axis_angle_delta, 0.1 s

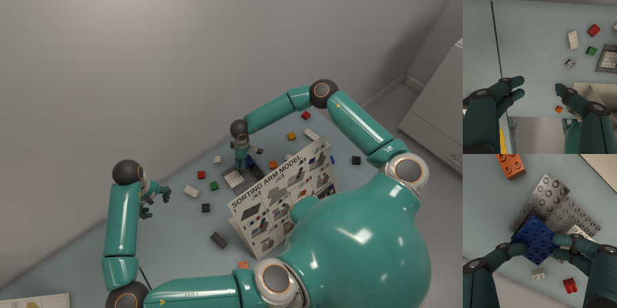R 508 -14 860, 0 0 -100, -61 79 0, 36, tips 0 -28 130, 12 26 130, -12 26 131. L 464 365 1064, 0 0 -100, -1 -100 0, 49, tips 0 34 145, 12 -32 146, -12 -32 146. Base. Camera 4 304 1932, 46 -24 -86, -59 -80 -9

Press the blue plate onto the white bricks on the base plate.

right position: -1.2 3.4 0.2; rotation: 0.24 0.00 0.97 2.1; gripper: 2.2; thumb: 0.0 0.3 -0.1; index: 0.0 -0.2 -0.1; middle: 0.0 -0.3 -0.1
left position: 0.0 0.0 0.0; gripper: 5.0; thumb: 0.0 0.0 0.0; index: 0.0 0.0 0.0; middle: 0.0 0.0 0.0
